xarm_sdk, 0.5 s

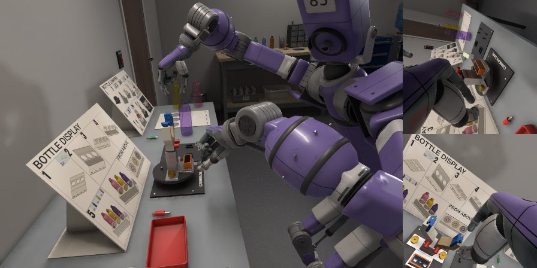R 580 -44 1159, -1 0 -100, 100 0 -1, 17, tips 15 24 124, 15 70 125, 6 43 74, -10 40 66. L 514 164 1018, 67 -2 -74, -1 100 -4, 2, tips 16 -32 122, 17 -55 123, 6 -43 73, -10 -40 65. Base. Camera 504 721 1354, 0 -91 -41, -100 3 -7
right.set_servo_cartesian([579.9, -43.6, 1158.7, -179.7, 0.0, 90.0])
right.set_gripper_position(153)
right.move_thumb(15.3, 24.3, 123.8)
right.move_index(15.3, 69.6, 125.0)
right.move_middle(6.3, 43.5, 74.2)
right.move_ring(-10.1, 40.2, 65.6)
left.set_servo_cartesian([513.6, 164.2, 1017.8, -177.3, 42.0, -177.9])
left.set_gripper_position(15)
left.move_thumb(15.7, -32.3, 122.4)
left.move_index(16.6, -54.5, 122.7)
left.move_middle(6.2, -43.4, 72.7)
left.move_ring(-10.0, -40.0, 65.2)
base.move(0.0, 0.0, 0.0)

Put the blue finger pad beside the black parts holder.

right.set_servo_cartesian([610.5, -48.1, 1122.6, -180.0, 0.0, 90.0])
right.set_gripper_position(184)
right.move_thumb(15.5, 21.7, 124.6)
right.move_index(14.5, 72.7, 125.1)
right.move_middle(6.2, 43.5, 74.7)
right.move_ring(-10.1, 40.3, 66.0)
left.set_servo_cartesian([513.6, 164.2, 1017.7, -177.3, 42.0, -177.9])
left.set_gripper_position(104)
left.move_thumb(15.1, -28.2, 124.8)
left.move_index(15.2, -66.2, 125.6)
left.move_middle(6.4, -43.4, 74.5)
left.move_ring(-10.0, -39.9, 66.6)
base.move(0.2, -0.2, 0.0)
